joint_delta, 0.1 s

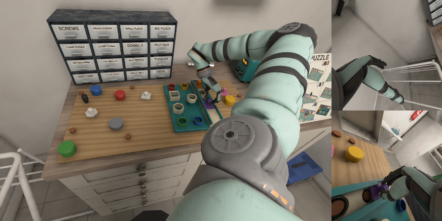R joints 60 110 -85 92 -114 125 -46, 222 -591 66, -4 3 -100, -99 12 4, 13, tips 13 26 104, 20 50 105, 5 52 106. L joints 115 75 -69 105 125 -108 91, 480 202 369, 0 0 -100, -100 0 0, 81, tips 13 10 103, 18 -89 104, 3 -90 105. Torso joints 272. Base. Head -52 42. Camera 93 -67 492, 39 -58 -71, -78 -62 7

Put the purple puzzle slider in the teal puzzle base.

R508452508408456547434487t500510497i499496499m500492496 B500500500 E501500
